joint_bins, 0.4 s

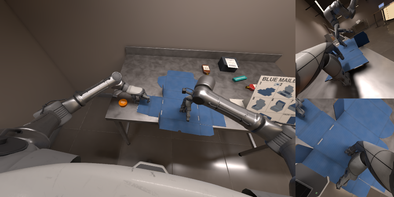R joints 37 43 -54 116 58 -91 68, 484 -150 54, -61 8 -79, 80 6 -60, 104, tips 9 -10 133, 25 112 135, 6 112 135, -11 113 131. L joints 30 39 -38 89 107 -62 -64, 547 113 19, -13 -42 -90, -6 91 -42, 32, tips 14 -17 124, 16 -84 125, 7 -47 80, -11 -43 71. Torso joints 790. Base. Camera 123 13 679, 57 10 -81, 17 -99 0

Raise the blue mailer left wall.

128 128 128 128 128 128 128 255 128 128 128 128 128 128 128 128 128 128 128 128 132 134 129 147 125 131 148 81 128 128 128 128 128 128 128 128 128 128 128 128 128 128 128 128
